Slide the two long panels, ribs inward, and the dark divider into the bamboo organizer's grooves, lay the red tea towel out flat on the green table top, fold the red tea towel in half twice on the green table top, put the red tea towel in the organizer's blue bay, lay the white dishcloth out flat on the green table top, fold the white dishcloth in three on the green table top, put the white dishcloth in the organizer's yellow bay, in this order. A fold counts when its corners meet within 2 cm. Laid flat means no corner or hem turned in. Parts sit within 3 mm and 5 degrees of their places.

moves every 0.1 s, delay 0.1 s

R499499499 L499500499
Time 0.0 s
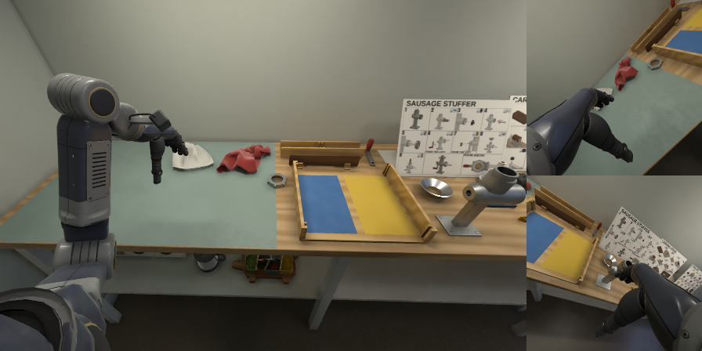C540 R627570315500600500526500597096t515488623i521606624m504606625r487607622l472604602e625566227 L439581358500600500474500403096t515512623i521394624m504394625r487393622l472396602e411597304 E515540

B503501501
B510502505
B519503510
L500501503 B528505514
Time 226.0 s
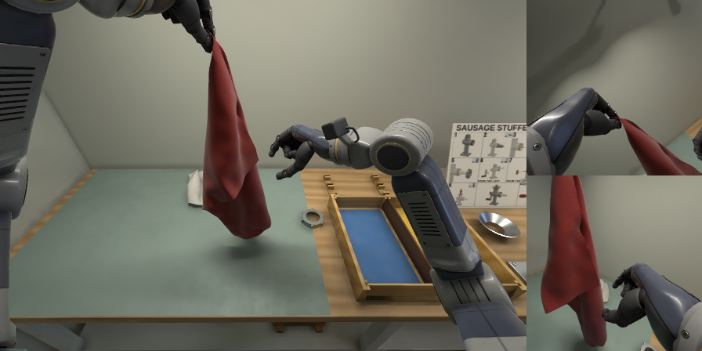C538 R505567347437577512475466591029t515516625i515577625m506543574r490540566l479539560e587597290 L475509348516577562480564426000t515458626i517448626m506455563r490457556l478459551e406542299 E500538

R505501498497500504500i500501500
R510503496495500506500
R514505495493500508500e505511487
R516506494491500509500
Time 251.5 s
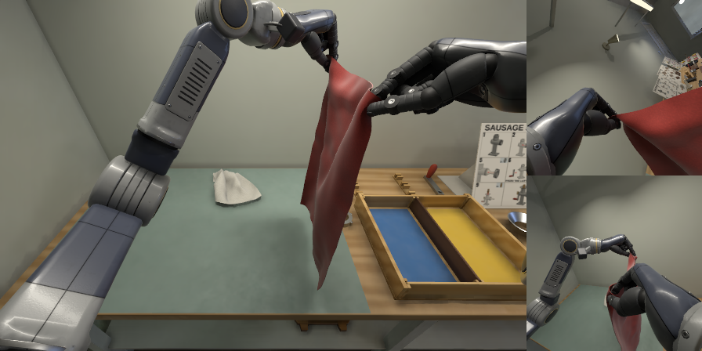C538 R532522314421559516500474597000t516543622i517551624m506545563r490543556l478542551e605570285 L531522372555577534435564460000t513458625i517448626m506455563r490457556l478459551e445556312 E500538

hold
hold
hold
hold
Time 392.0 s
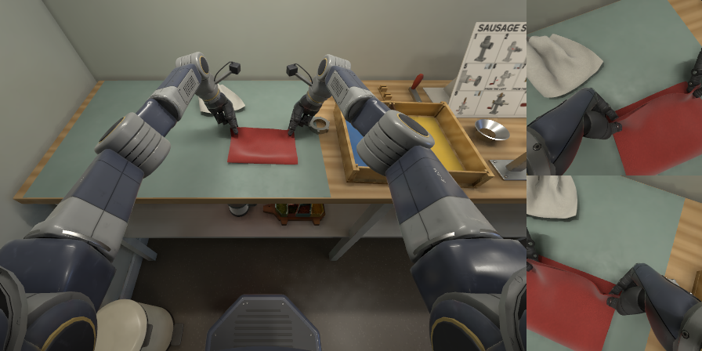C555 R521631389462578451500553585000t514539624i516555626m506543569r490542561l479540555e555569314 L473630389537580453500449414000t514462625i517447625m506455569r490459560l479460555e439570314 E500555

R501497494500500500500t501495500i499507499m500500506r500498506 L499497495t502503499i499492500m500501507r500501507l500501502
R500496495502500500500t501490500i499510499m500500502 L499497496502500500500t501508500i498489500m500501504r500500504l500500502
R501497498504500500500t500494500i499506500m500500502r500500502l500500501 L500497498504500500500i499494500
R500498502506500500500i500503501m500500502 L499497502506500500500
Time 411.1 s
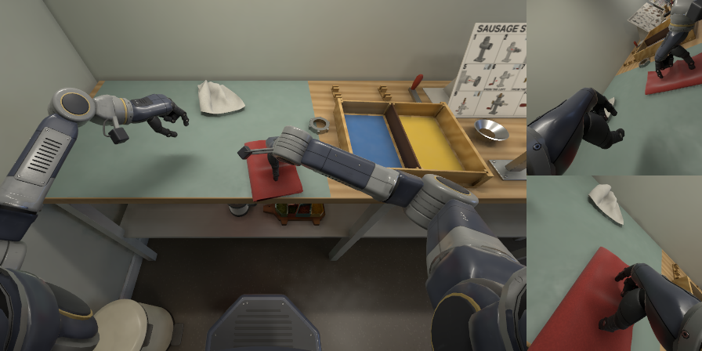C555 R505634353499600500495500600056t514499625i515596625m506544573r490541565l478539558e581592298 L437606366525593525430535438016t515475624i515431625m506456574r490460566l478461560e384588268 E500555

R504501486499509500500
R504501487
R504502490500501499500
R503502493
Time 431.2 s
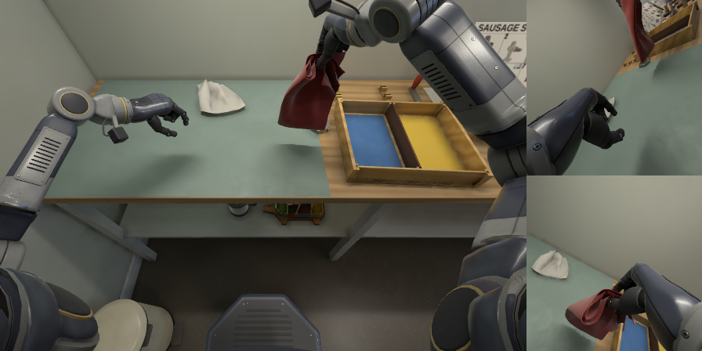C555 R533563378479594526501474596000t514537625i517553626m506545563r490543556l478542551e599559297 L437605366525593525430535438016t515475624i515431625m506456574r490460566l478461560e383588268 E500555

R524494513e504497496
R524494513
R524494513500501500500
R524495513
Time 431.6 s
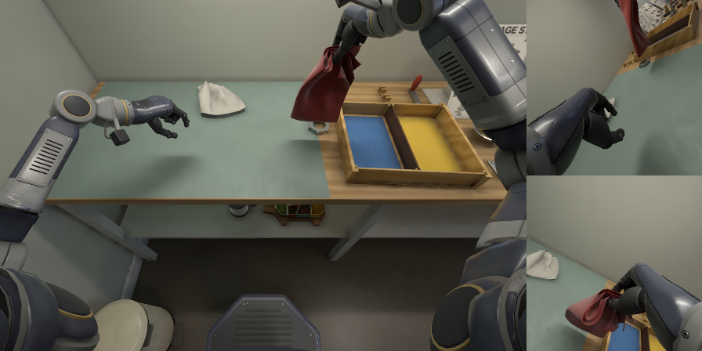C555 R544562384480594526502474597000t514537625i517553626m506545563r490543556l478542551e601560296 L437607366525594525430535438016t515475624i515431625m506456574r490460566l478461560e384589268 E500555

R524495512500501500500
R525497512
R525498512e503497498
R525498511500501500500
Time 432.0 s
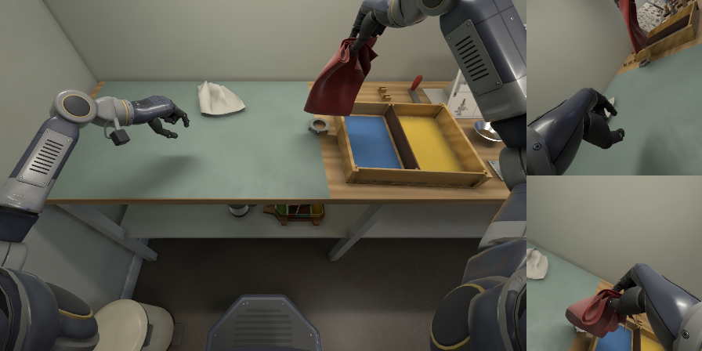C555 R553560389480595525502474597000t514537625i517553626m506545563r490543556l478542551e602558295 L437606366525594525430535438016t515475624i515431625m506456574r490460566l478461560e384589268 E500555

R525498510
R525499510501501500500
R525500511
R525500511500501500500
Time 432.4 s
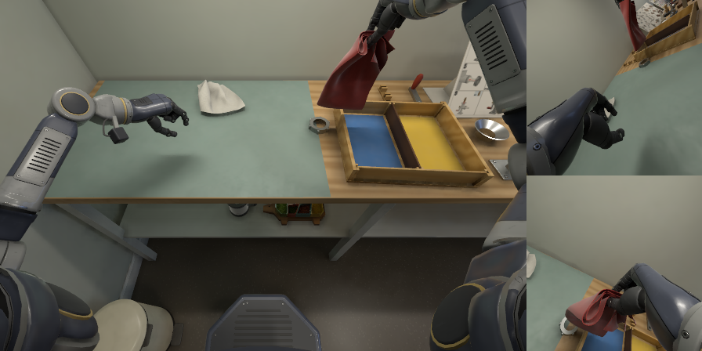C555 R566560395480594526504474597000t514537625i517553626m506545563r490543556l478542551e603558294 L437605366525593525430535438016t515475624i515431625m506456574r490460566l478461560e383588268 E500555

R524500511500501500500
R523500511
R523500510e498496502
R522501509500501500500
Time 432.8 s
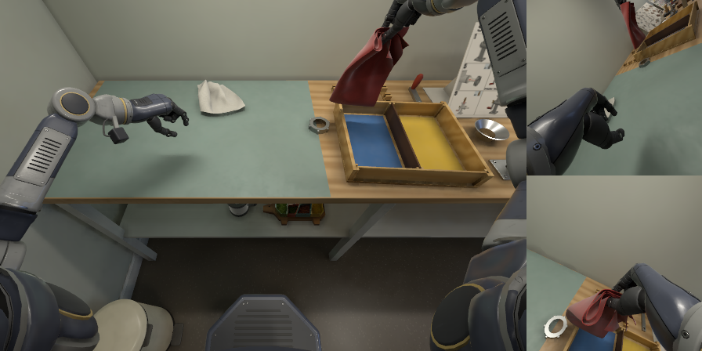C555 R576560401480595526504475597000t514537625i517553626m506545563r490543556l478542551e602556295 L437605366525594525430535438016t515475624i515431625m506456574r490460566l478461560e383588268 E500555

R521502508
R519503508
R517504507
R515506505
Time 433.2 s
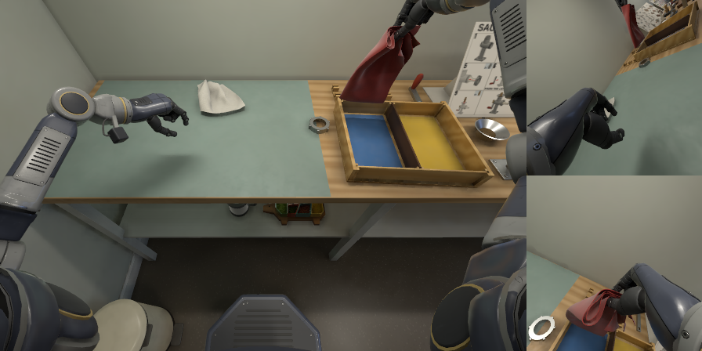C555 R584562404480595526505475597000t514537625i517553626m506545563r490543556l478542551e600555296 L437605366525594525430535438016t515475624i515431625m506456574r490460566l478461560e383588268 E500555

R514507504
R512508504
R510509504
R507510503
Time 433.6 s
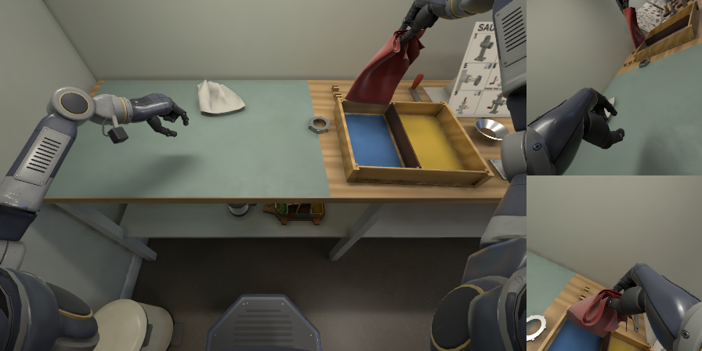C555 R590566407480595526505475597000t514537625i517553626m506545563r490543556l478542551e599557297 L437605366525594525430535438016t515475624i515431625m506456574r490460566l478461560e383588268 E500555

R505511502
R504512501
R503512500
R502513500e500505499
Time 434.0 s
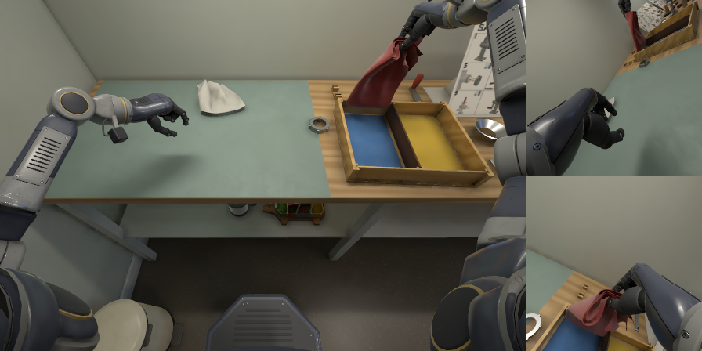C555 R591571408480595526505475597000t514537625i517553626m506545563r490543556l478542551e599559297 L437605366525594525430535438016t515475624i515431625m506456574r490460566l478461560e383588268 E500555

R500514500
R500511499
R500509499
R500505499
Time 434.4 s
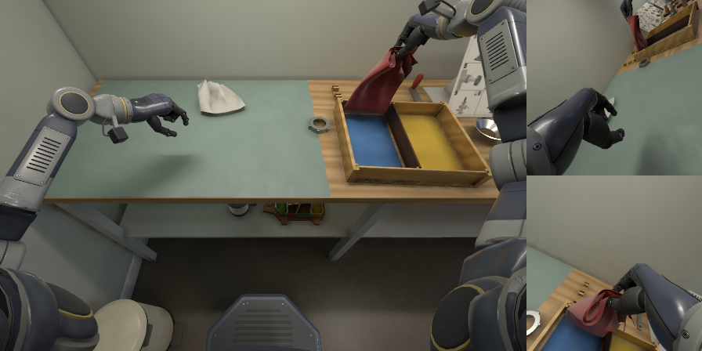C555 R591577408480595526505475597000t514537625i517553626m506545563r490543556l478542551e599562296 L437605366525594525430535438016t515475624i515431625m506456574r490460566l478461560e383588268 E500555

R499502498
R499500498
hold
hold
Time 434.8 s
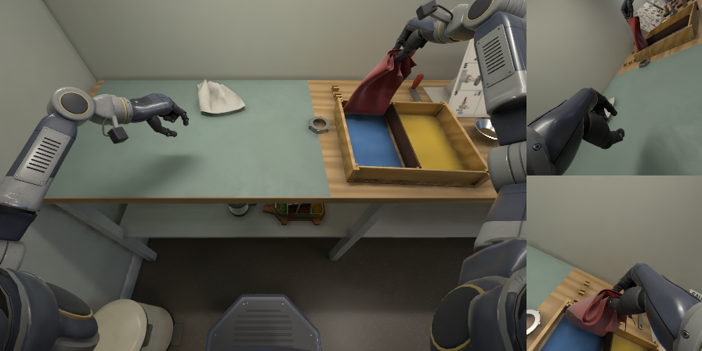C555 R591577408480595526505475597000t514537625i517553626m506545563r490543556l478542551e600563296 L437605366525594525430535438016t515475624i515431625m506456574r490460566l478461560e383588268 E500555

hold
hold
hold
R499499498
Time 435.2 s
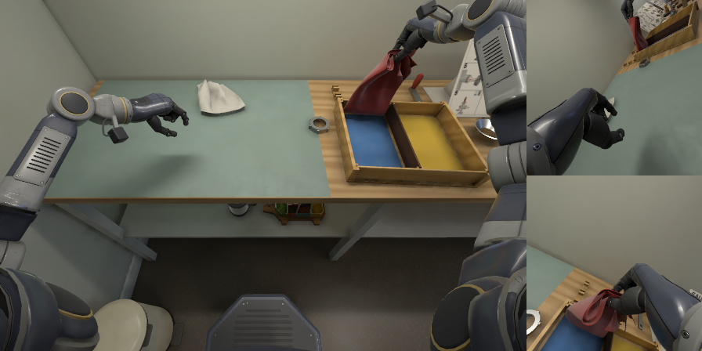C555 R591577408480595526505475597000t514537625i517553626m506545563r490543556l478542551e600563296 L437605366525594525430535438016t515475624i515431625m506456574r490460566l478461560e383588268 E500555

hold
hold
hold
hold
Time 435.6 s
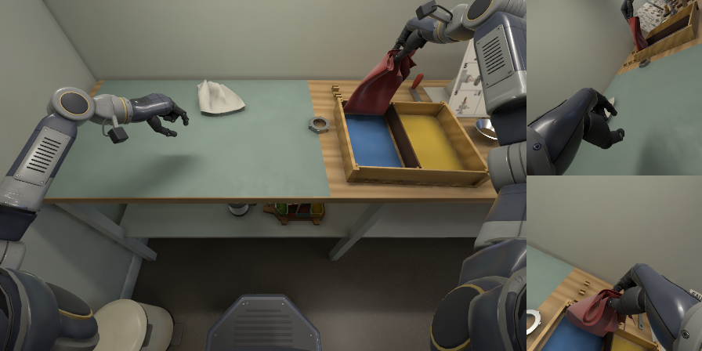C555 R591577408480595526505475597000t514537625i517553626m506545563r490543556l478542551e600563296 L437605366525594525430535438016t515475624i515431625m506456574r490460566l478461560e383588268 E500555

hold
R500499498
hold
hold
hold
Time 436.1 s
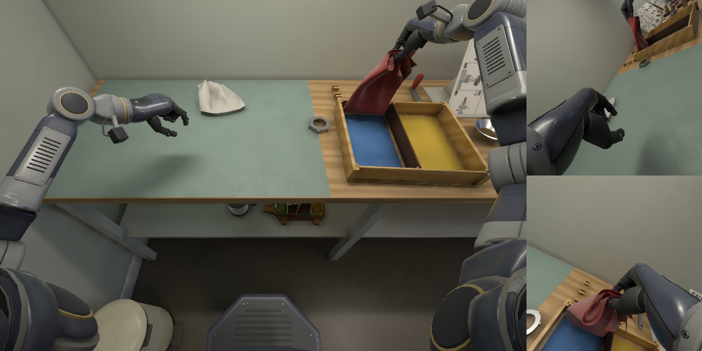C555 R591577408480595526505475597000t514537625i517553626m506545563r490543556l478542551e600563296 L437605366525594525430535438016t515475624i515431625m506456574r490460566l478461560e383588268 E500555

hold
hold
hold
hold
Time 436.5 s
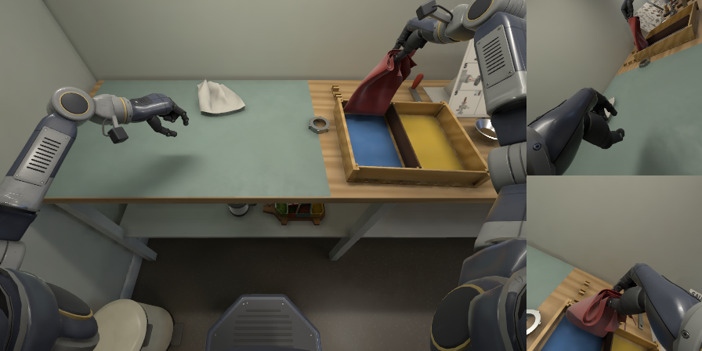C555 R591577408480595526505475597000t514537625i517553626m506545563r490543556l478542551e600563296 L437605366525594525430535438016t515475624i515431625m506456574r490460566l478461560e383588268 E500555

hold
hold
hold
hold
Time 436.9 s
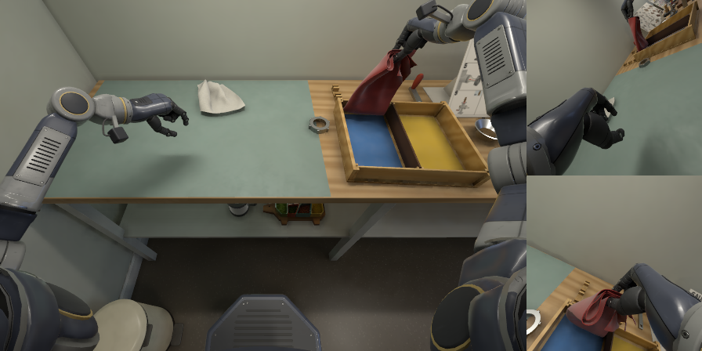C555 R591577408480595526505475597000t514537625i517553626m506545563r490543556l478542551e600563296 L437605366525594525430535438016t515475624i515431625m506456574r490460566l478461560e383588268 E500555

hold
R500500497
R499502496
R499506493
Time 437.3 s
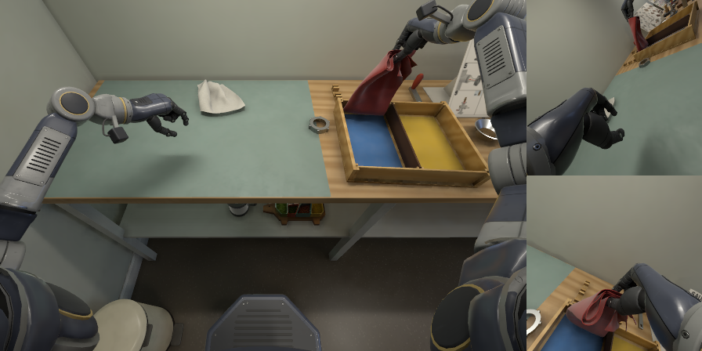C555 R591578407480595526505475597000t514537625i517553626m506545563r490543556l478542551e600563295 L437605366525594525430535438016t515475624i515431625m506456574r490460566l478461560e383588268 E500555

R499508491
R500509490
R500509490
R500510489
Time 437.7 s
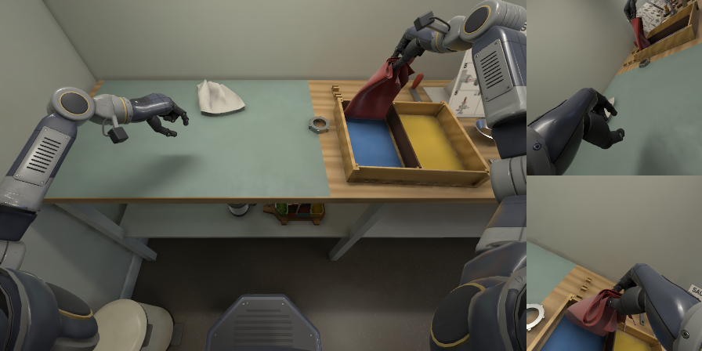C555 R591582404480595526505474597000t514537625i517553626m506545563r490543556l478542551e603568292 L437605366525594525430535438016t515475624i515431625m506456574r490460566l478461560e383588268 E500555

R500510488
R500510488
R499510488
R499510489e504507491
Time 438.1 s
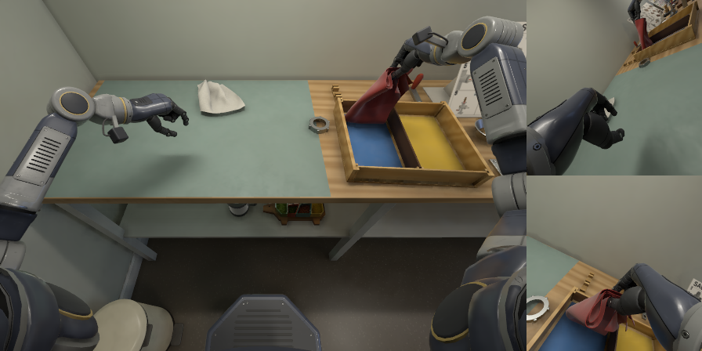C555 R590588399480595526505474597000t514537625i517553626m506545563r490543556l478542551e605573287 L437605366525594525430535438016t515475624i515431625m506456574r490460566l478461560e383588268 E500555

R499510489
R499510489
R499511490
R499510490
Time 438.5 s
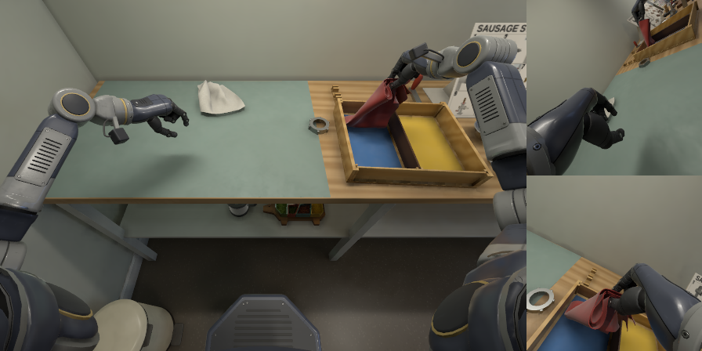C555 R590593394480595526505475597000t514537625i517553626m506545563r490543556l478542551e607578283 L437606366525594525430535438016t515475624i515431625m506456574r490460566l478461560e383588268 E500555

R499510489
R499510489
R500510490
R499510490
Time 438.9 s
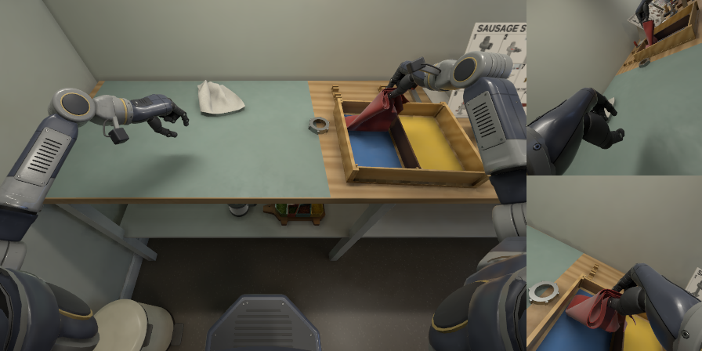C555 R590598390480594526505474597000t514537625i517553626m506545563r490543556l478542551e608582279 L437606366525594525430535438016t515475624i515431625m506456574r490460566l478461560e383588268 E500555

R499511490
R499511490
R499510490499500500500e502505492
R500510490
